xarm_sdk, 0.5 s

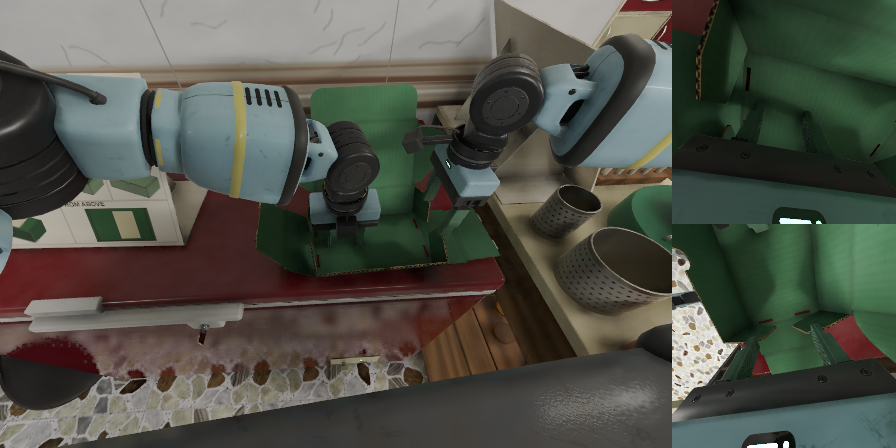R 476 -235 83, 0 7 -100, 100 -5 0, 73. L 484 -64 15, 6 0 -100, -5 -100 0, 49. Base. Head -8 52. Camera 204 -10 430, 61 -9 -79, -14 -99 0
right.set_servo_cartesian([476.2, -234.7, 82.9, 180.0, -3.7, 87.3])
right.set_gripper_position(563)
left.set_servo_cartesian([483.8, -63.6, 15.3, 180.0, -3.4, -2.7])
left.set_gripper_position(377)
base.move(0.0, 0.0, 0.0)
head.move(-8.1, 52.1)

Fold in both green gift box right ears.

right.set_servo_cartesian([477.1, -234.8, 78.1, 180.0, -3.7, 87.2])
right.set_gripper_position(469)
left.set_servo_cartesian([483.8, -63.7, 9.4, 179.9, -3.3, -2.7])
left.set_gripper_position(380)
base.move(-0.1, 0.0, 0.0)
